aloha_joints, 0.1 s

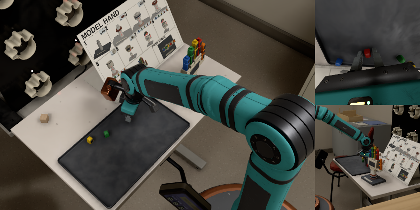R joints 23 -1 125 7 47 -34, 573 -196 22, 17 2 -98, -12 99 0, 28. Camera 155 405 1089, 26 -52 -81, -90 -44 -1
[0.400, -0.020, 2.189, 0.118, 0.823, -0.597, 0.26]

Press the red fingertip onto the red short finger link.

[0.399, -0.018, 2.189, 0.118, 0.820, -0.596, 0.26]
